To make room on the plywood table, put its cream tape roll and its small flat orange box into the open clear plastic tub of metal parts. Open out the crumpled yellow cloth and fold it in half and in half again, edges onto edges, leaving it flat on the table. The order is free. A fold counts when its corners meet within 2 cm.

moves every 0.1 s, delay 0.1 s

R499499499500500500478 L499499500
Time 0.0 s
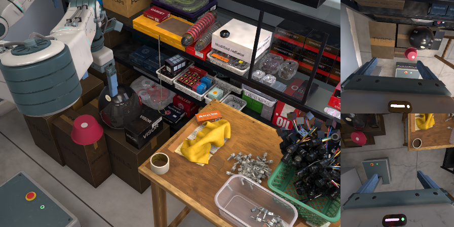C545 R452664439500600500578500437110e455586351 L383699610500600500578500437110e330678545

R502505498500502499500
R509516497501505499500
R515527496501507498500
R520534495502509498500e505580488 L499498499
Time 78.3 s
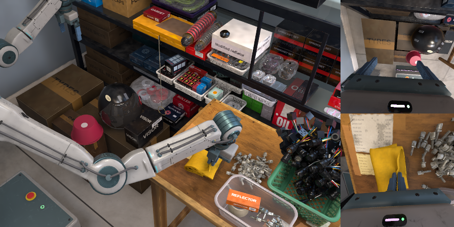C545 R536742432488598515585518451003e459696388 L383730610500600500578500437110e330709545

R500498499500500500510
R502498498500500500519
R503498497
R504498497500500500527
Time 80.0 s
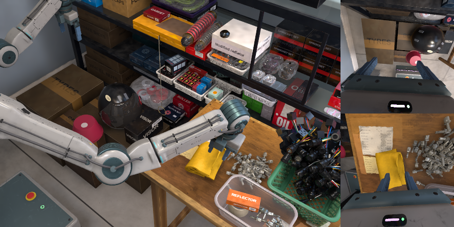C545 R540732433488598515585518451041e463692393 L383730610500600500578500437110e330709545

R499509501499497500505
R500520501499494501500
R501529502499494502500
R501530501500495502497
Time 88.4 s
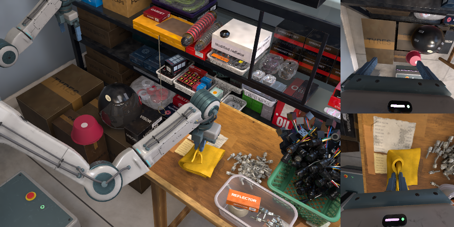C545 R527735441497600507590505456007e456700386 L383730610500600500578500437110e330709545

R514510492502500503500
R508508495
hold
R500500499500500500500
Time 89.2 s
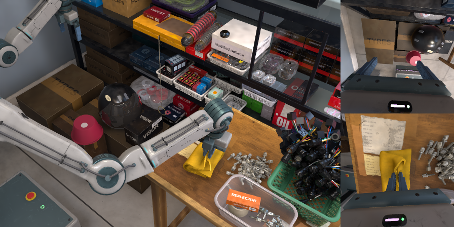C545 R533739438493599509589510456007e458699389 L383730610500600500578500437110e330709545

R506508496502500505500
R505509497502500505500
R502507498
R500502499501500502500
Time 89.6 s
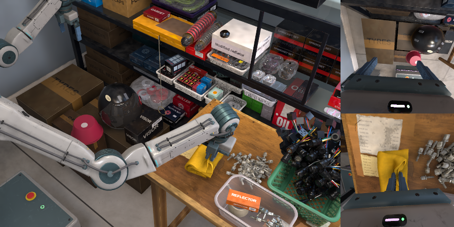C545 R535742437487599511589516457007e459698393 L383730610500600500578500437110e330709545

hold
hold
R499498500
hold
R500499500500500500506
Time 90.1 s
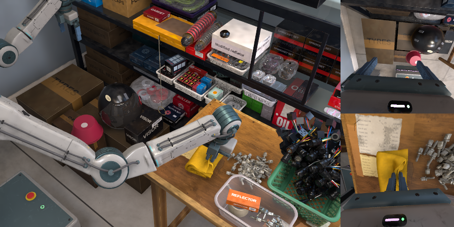C545 R535742436486598512588518457007e460697394 L383730610500600500578500437110e330709545

R501498498
R503498498500500500513
R503498497
R504498497500500500508
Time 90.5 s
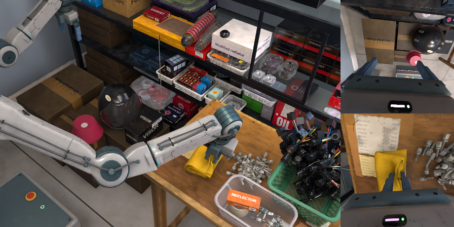C545 R536742436486598512588518457020e460697394 L383730610500600500578500437110e330709545

R503498497
R504490497
R504478496
R500463497501501496500
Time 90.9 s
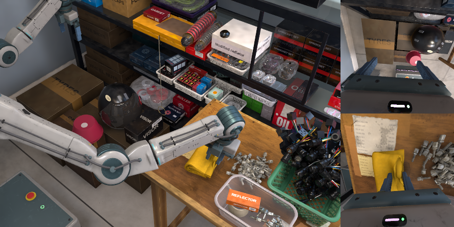C545 R538741435486598512588518457028e461696395 L383730610500600500578500437110e330709545

R492451500501503489500
R483450503502504484500
R478456506502505483500
R479470506502504487500
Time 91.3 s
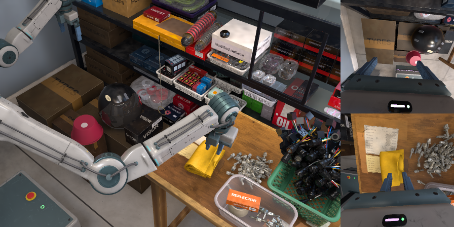C545 R536727435499599513589507454028e460694386 L383730610500600500578500437110e330709545

R486484506502502492500
hold
hold
hold
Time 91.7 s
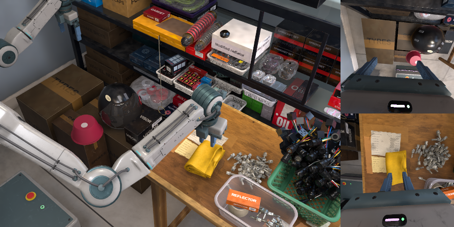C545 R532722437508599515588500452028e458692375 L382730610500600500578500437110e330709545

hold
hold
hold
R499509492499499505491
R500521483499497510500
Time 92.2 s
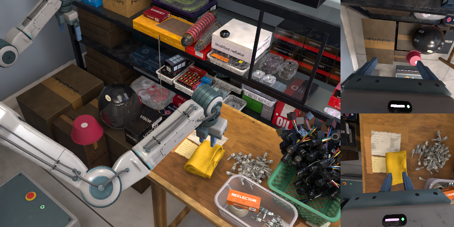C545 R532722437508599515588500452028e458692375 L383730610500600500578500437110e330709545

R502534474498495516500
R502541469498494519500
R501539475498495516500
R499534483498496510500
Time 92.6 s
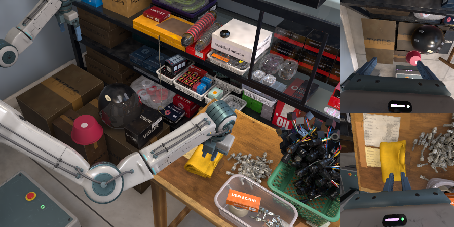C545 R533733428489599513589515457019e459693379 L383730610500600500578500437110e330709545

R499527492
R498523496499499501496
R499515498
R501507498500500500496
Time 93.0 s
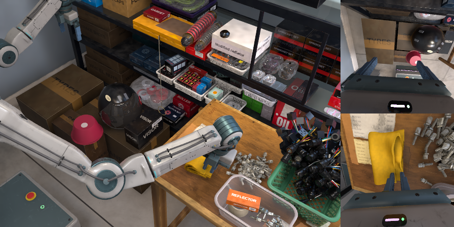C545 R533743426483598512589520459015e459696384 L383730610500600500578500437110e330709545

R502501499
R502499499500500499497
R501499499
R501499498
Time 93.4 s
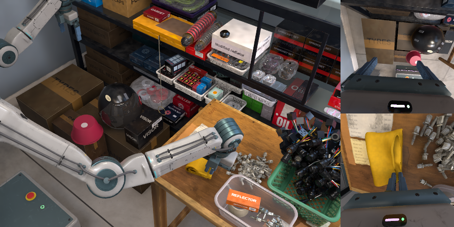C545 R534744425483598512589520459007e459696385 L382730610500600500578500437110e330709545

hold
R500499499
hold
hold
hold
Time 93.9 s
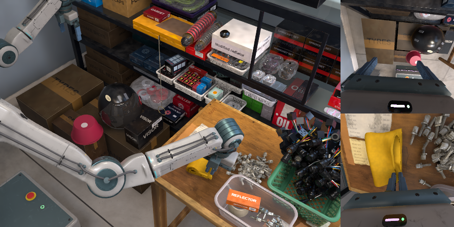C545 R534744425483598512589520459007e459696385 L383730610500600500578500437110e330709545

R501488498
R503477498500500500523
R503465501500501498500
R500460507500502494500
R495454519501504488500
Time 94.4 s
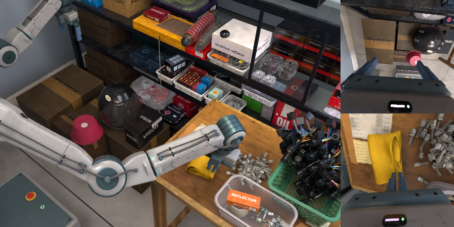C545 R535739425484598512589520459006e460694385 L383730610500600500578500437110e330709545

R490452529502506483500
R488456532503506483500
R488465528503505486500
R492478517502503491500
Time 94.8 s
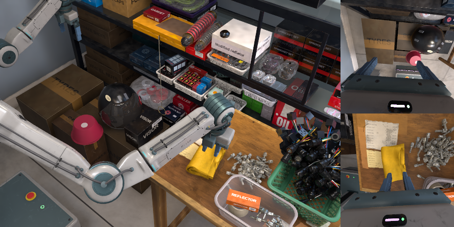C545 R533724432500599513588506454030e459692377 L383730610500600500578500437110e330709545

R496489509
hold
hold
hold
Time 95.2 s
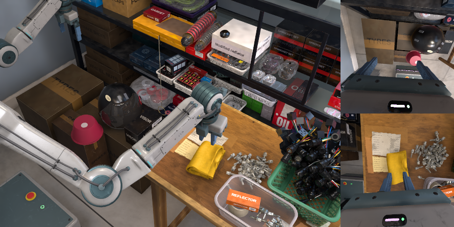C545 R532719437509599515587500451030e459691375 L383730610500600500578500437110e330709545

R499509491498497502495
R500522483496495505500
R500537473493492507500
R501544469492490508505
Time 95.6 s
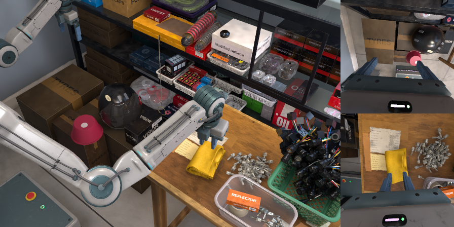C545 R532723434505599513589501455030e458692375 L382730610500600500578500437110e330709545

R500542473493492507500
R500535481496494505500
R499528491498497502500
R498523497499499500492
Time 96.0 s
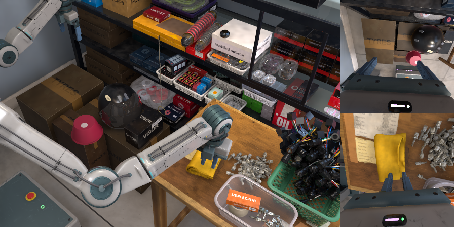C545 R533737426496600506593506463025e457695377 L383730610500600500578500437110e330709545

R498515499
R498507500500500499484
R498501500500500500500
R497499500500500500495
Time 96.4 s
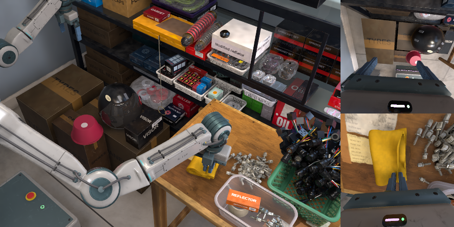C545 R532743425496600505593505463007e456697378 L383730610500600500578500437110e330709545

hold
R497499501
hold
hold
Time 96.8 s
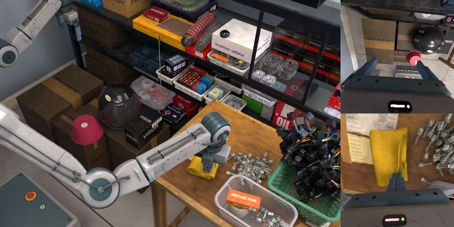C545 R532743425496600505593505463002e456697377 L383730610500600500578500437110e330709545

hold
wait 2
R500492499
R500487499
R500486499
